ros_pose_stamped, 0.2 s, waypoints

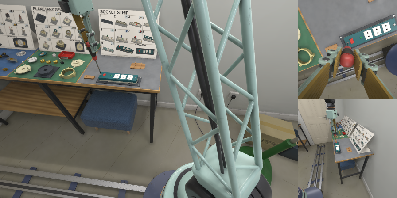R 772 258 223, 0 0 -100, -82 -57 0, 31. Base. Camera 53 186 590, 61 -20 -77, -32 -95 0
pose: {position: {x: 0.7721, y: 0.2576, z: 0.2229}, orientation: {x: 0.885, y: -0.465, z: 0.000, w: 0.002}}
gripper: {position: 0.0307}
base: {forward: 0.0000, left: 0.0000, turn_left: 0.000}

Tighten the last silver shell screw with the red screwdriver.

pose: {position: {x: 0.7721, y: 0.2576, z: 0.2175}, orientation: {x: 0.885, y: -0.466, z: 0.000, w: 0.002}}
gripper: {position: 0.0218}
base: {forward: 0.0001, left: 0.0001, turn_left: 0.000}
